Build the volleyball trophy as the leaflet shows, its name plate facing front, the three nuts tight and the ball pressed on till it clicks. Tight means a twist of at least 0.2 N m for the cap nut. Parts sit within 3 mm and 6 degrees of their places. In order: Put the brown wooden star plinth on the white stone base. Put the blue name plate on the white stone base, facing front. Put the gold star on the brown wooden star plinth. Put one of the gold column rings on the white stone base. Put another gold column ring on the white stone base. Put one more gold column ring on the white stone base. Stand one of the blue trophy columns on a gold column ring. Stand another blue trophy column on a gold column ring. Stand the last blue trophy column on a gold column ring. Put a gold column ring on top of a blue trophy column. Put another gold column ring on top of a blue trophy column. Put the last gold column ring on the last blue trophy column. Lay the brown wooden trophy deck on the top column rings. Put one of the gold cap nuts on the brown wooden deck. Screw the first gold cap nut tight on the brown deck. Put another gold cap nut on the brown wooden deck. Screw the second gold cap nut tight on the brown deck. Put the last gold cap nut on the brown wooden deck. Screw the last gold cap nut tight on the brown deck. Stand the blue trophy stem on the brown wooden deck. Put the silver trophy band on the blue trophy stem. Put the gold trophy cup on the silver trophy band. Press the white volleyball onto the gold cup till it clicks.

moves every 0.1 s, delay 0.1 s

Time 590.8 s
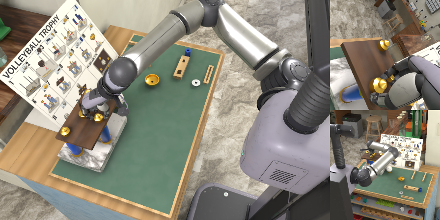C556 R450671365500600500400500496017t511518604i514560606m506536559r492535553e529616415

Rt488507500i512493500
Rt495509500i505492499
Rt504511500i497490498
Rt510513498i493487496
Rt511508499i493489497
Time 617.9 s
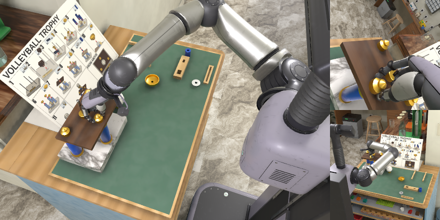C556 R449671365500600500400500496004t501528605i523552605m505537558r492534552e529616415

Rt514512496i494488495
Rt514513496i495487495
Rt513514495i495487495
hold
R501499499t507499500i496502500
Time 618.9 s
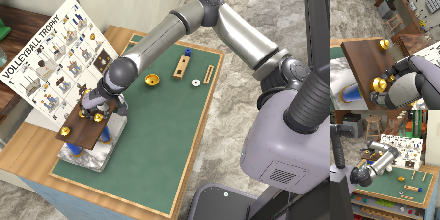C556 R450671365500600500400500496017t511519605i514560605m505537559r492534552e529616415

Rt486507500i512493500
Rt492508500i507492500
Rt501511499i499490498
Rt510514499i494487496
Rt512515498i492486495
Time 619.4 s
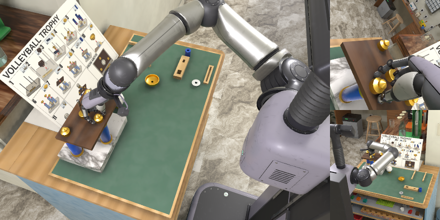C556 R449671365500600500400500496005t498527605i526552605m505537559r492534552e529616415

Rt514509499i494489496
Ri494489496
Rt514509498i494489495
Rt514510497i493488495
Rt514511497i493488495
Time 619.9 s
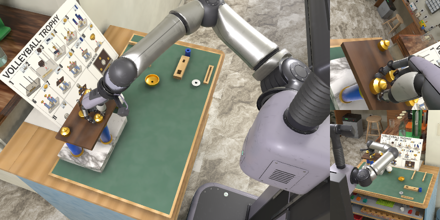C556 R449671365500600500400500496004t501528604i523552605m505537559r492534552e529616415

Rt515513496
Ri495487495
hold
Rt513516495
Rt507498500i497503500
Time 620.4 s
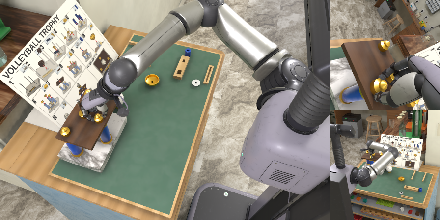C556 R449671365500600500400500496010t505524605i515554605m505537559r492534552e529616415

Rt506496500i497506500
Rt505496500i499506500
Rt497498500i504503500
Rt490502500i510498500
Rt487506500i513494500
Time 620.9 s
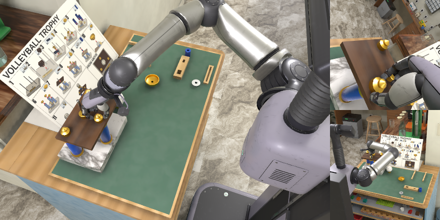C556 R450671365500600500400500496017t509519605i516560605m505537559r492534552e529616415

Rt490508500i510492500
Rt498509500i503491499
Rt507513499i496488497
Rt511515498i492486495
Rt513510499i493488496
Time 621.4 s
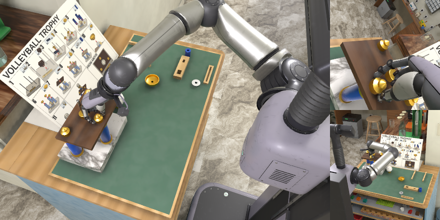C556 R449671365500600500400500496003t499529605i526551605m505537559r492534552e529616415

Rt513509499
Ri494489496
Rt513510498i494488495
Rt513511497i493488495
Rt514511496
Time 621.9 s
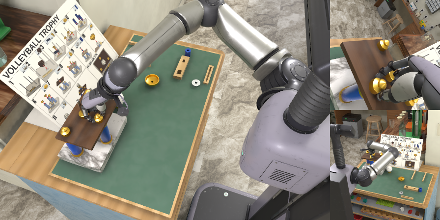C556 R449671365500600500400500496004t501528604i522552605m505537559r492534552e529616415

Ri494488495
Rt515512496
Ri497487495
Rt511512497i499488495
Rt510504500i499495498
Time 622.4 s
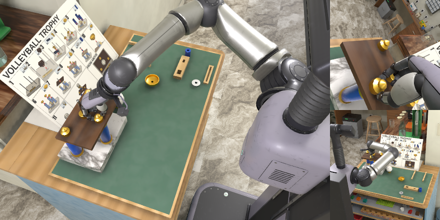C556 R449671365500600500400500496006t502527603i516554605m505537559r492534552e529616415

Rt509494501i499504500
Rt508492501i499506500
Ri499505500
Rt504497501i499502500
Ri498501500
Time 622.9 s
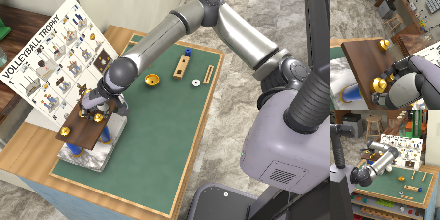C556 R450671365500600500400500496016t510520604i514560605m505537559r492534552e529616415

hold
Rt500500499i500500501
Rt501500499i500500501m500500502r500500502
Rr500499503
Rt501503500i499496499m500500503
Rt501504500i500493499
R501500499i500494500
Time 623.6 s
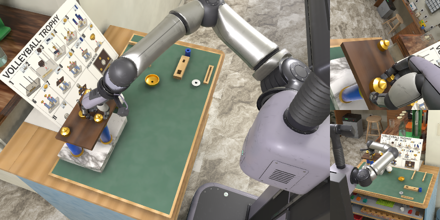C556 R449671365500600500400500496015t512520604i513559605m505537561r492533555e529616415

Rt500499500i500498500
Rt501507498i501493498r500500499
Rt501516496i502484495m500500497r500500498
R500500498t502524492i503478491r500500497
hold
Rt503523492i504478491m500500497r500500498
Ri504479492r500500498
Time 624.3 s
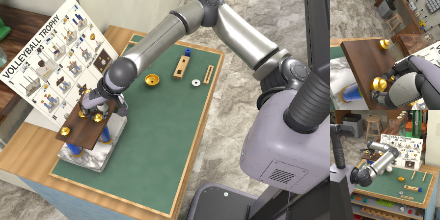C556 R449671365500600500400500496010t512523604i513555605m505537559r492533552e529616415

Rm500500497r500500498
Rm500500497r500500498
hold
Rm500500498r500500498
hold
Rm500501498r500501498
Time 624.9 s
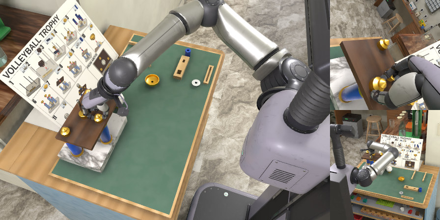C556 R449671365500600500400500497011t512523604i514555605m505538553r492534548e529616415

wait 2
R501499497500502500500
R501499497500505501500r500501499
R500499497500507501500
R500499497500508500500
hold
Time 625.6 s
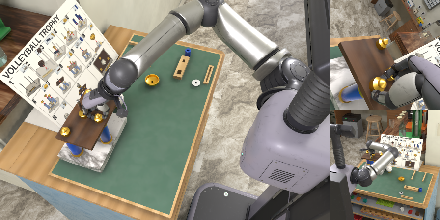C556 R449671365499600500400499503011t511523604i514555605m505538553r492535547e529615414

hold
hold
Rt506523492r500501500
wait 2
R500499497500503500500
R500499497500506500500
R500499497500508501500
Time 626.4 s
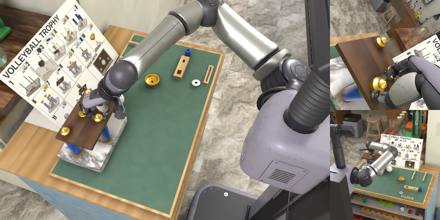C556 R450671365500600500400500508011t511523604i514555605m505538553r492536547e528615413

R500499497500508501500
hold
R500499498500503500500t508523492
hold
hold
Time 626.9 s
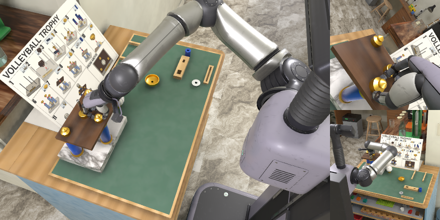C556 R450671365500600500401500516010t510523604i515555605m505538553r492536547e528614412

R500499497500503500500
R500499497500506500500t510523492
R499499497501509500500
R499499497501509500500
hold
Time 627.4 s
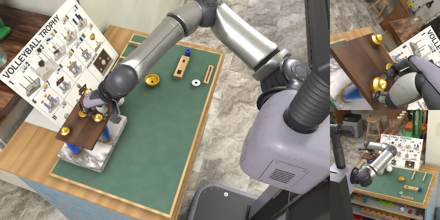C556 R450671365500600500402500522010t510523604i515555605m505538553r492536547e527613411

hold
Rt512523491
hold
hold
R499499497500504500500e498503499
R500499497500507500500t513524491i501480492
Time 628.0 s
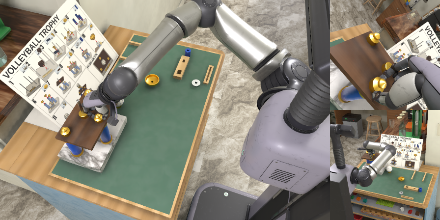C556 R450671365500600501404500527010t510523604i515554605m505538553r492536547e526613410

R499499497500509501500
R499499497500508501500
R499499497500506501500t513524491i503481493
hold
hold
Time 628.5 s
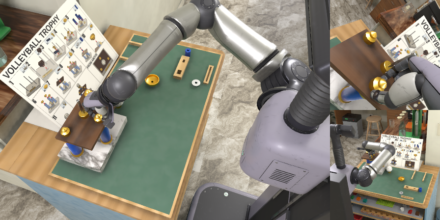C556 R450671365500600501407499536011t513523604i513554604m505538553r492536547e525613409

hold
R499499497500504500500
R499499497500506500500
R499499497500509500500
R499499497500509500500
hold
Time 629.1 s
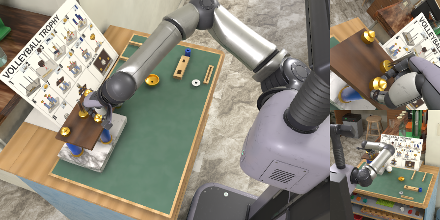C556 R450671365500600501409499542011t514523604i513554605m505538553r492536547e524612407

Rt508524491
hold
hold
R499498498500504500500
R499498498500507500500
R499498498500509500500
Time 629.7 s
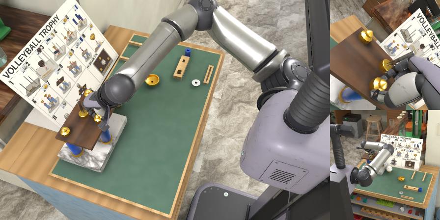C556 R450671365500600501412500547011t514523604i513554605m505538553r492536547e523612406

R499498498500509500500
hold
hold
R499498499500502501500
hold
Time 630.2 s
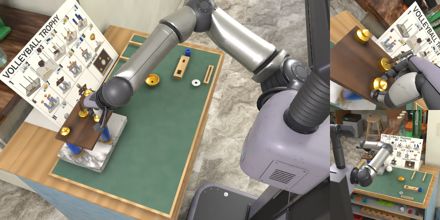C556 R450671365500600501416500554011t513523604i513554605m505538553r492536547e522612404

hold
R499498498500504500500
R500498498500507500500
R499498498500509500500
R499498498500509500500t507524491
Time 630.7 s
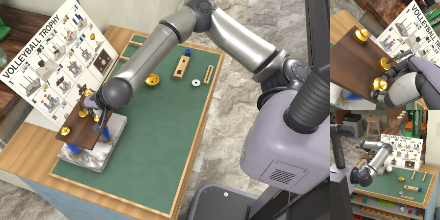C556 R450671365500600501418499557011t513523604i513554605m505538553r492536547e522612404

Re497503497
hold
hold
hold
R500498499500504500500
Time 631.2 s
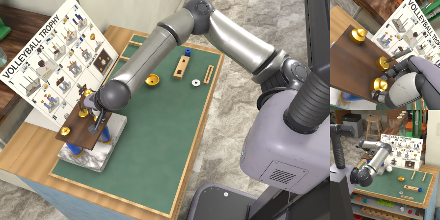C556 R450671365500600501422500563011t512523604i513554605m505538553r492536547e521612403

R500498499500507500500
R500499499500509500500
R500499499500509500500
hold
R500499499500504500500
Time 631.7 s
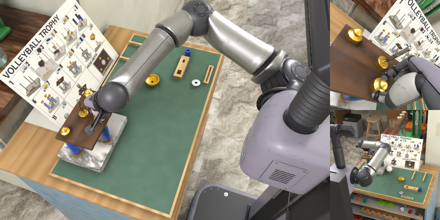C556 R449671365500600501428500570011t511523604i513554605m505538553r492536547e520612400

Rt511524491
hold
hold
R500499499500503500500
R500499499500506500500
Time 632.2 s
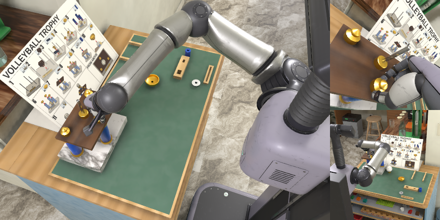C556 R449671365500600501430499571011t511523604i513554605m505538553r492536547e519612400

R500499499500509500500
R500499499500509500500
R500499499500507500500
hold
hold
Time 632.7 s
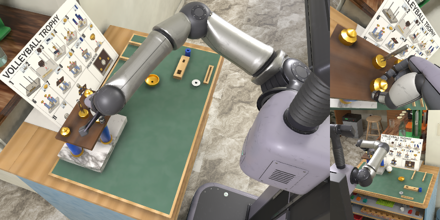C556 R449671365500600501437499578011t511523604i513554605m505538553r492536547e518612398

hold
R500498499500504500500
R500498499500506500500
R500498499500509500500t512524491i503482494
R500498499500509500500
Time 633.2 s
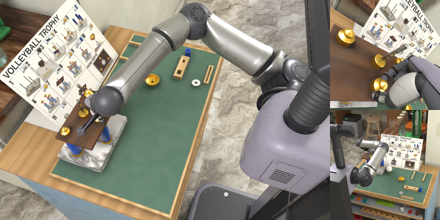C556 R450671365500600500442500581011t511523604i513554605m505538553r492536547e518612397

hold
hold
hold
R500499499500504500500
R500499499500507500500
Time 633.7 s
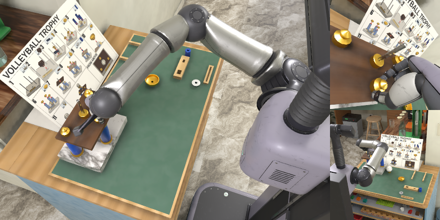C556 R450671365500600501446499584011t511523604i513555605m505538553r492536547e517612396

R500499499500509500500e496504494
R500499499500509500500t513525490i503481493
R500499499500507500500
hold
hold
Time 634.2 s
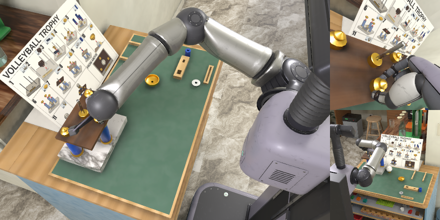C556 R450671365500600501455499589011t511523604i515555605m505538553r492536547e516613394

Ri501480492
hold
hold
R499498499500503500500
R499498499500506500500
R499498499500509500500
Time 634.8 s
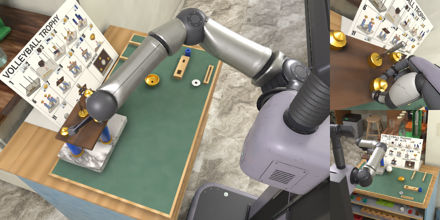C556 R450671365500600501456499590011t511523604i514555605m505538553r492536547e516613393

R500498499500509500500
R500498499500507500500
hold
hold
hold
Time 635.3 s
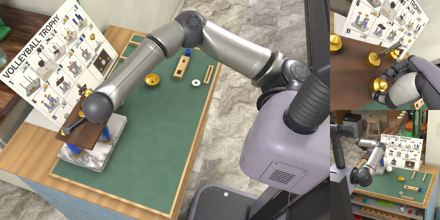C556 R450671365500600501464499593011t511523604i514555605m505538553r492536547e515613391

R499498499500504500500
R499498499500507500500
R499499499500510500500
R500499499500511500500
hold
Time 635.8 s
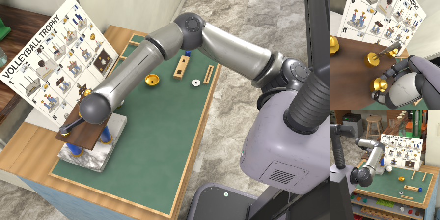C556 R450671365500600501473499596011t511523604i514555605m505538553r492536547e514614389

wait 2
Rt511519494i501485495
Rt504506499i500495499
Rt500499500i500501500
Rt500498500i500502500
Rt501497500i500503500
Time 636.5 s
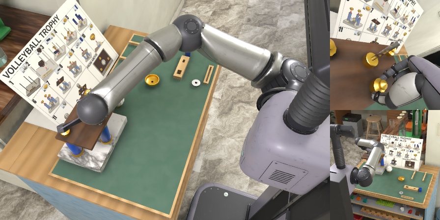C556 R449671365500600501476499597013t510521604i514555605m505538553r492536547e513614388

Rt501497500i500504500
Rt502491500i500509500m500499504r500499504
Rt502493500i499507500m500498506
Rm500498506r500499504
Rt501499500m500500505r500499504
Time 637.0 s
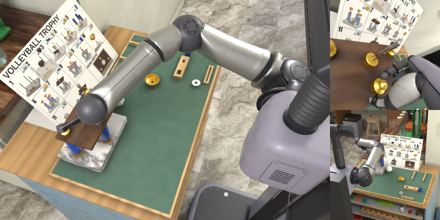C556 R449671365500600501477499597025t512513604i514565605m505536557r492535550e513614388

Rm500501504r500499504
Rr500499504
R500499500m500500502
hold
hold
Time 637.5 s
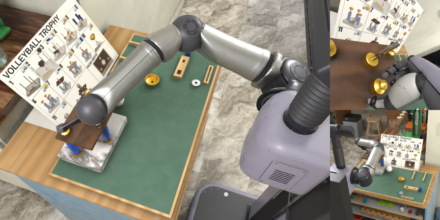C556 R449671365500600501477499597026t513513604i513565605m505537562r492534555e513614388

hold
R501496499
R501491499e500499501
R501483499
R503478501e504487500
R508477507
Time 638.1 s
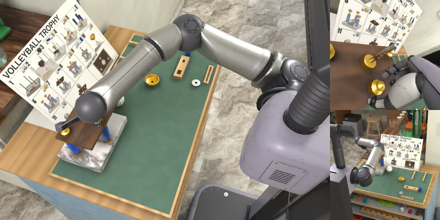C556 R449668365500600501477499597025t513513604i513565605m505536562r492534555e514612389

R514479515500499500500
R523487526500498500500
R529496535500497500500
R532502539500497500500
R533504540500497500500
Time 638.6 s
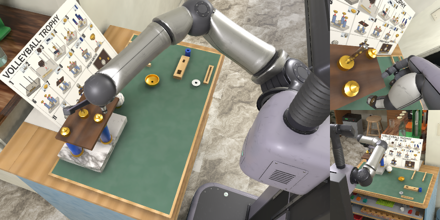C556 R457662375500600501474499597025t513513604i513565605m505536562r492534555e523605401

R534504540500497500500
R534503539500497499500e537500540
R533504540500497499500
R531507541500497499500
R530509542500497500500
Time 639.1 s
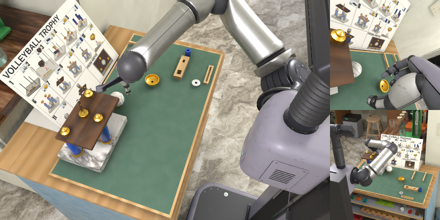C556 R472664392500600500469500595025t513513604i513565605m505536562r492534555e539605418

R530511542500497500500e542513532
R529511541500497500500
R527512541500497499500
R527513541501497499500
R527514541501497500500
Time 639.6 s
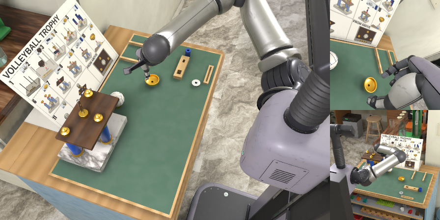C556 R484669411500600500465500594025t513513604i513565605m505536562r492534555e558611430

R527515540501497500500e546527518
R527515540500497500500
R528515540500497500500
R528514541500497500500
R528514540
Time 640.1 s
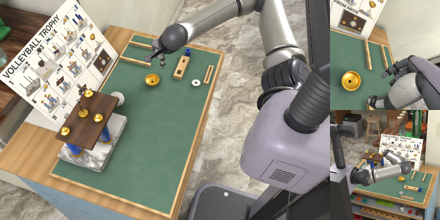C556 R497676430500600500460500592025t513513604i513565605m505536562r492534555e579624436

R528514541501497500500
R527513541501497500500
R527514541501497500500
R527513541500498500500
R527514541500497500500
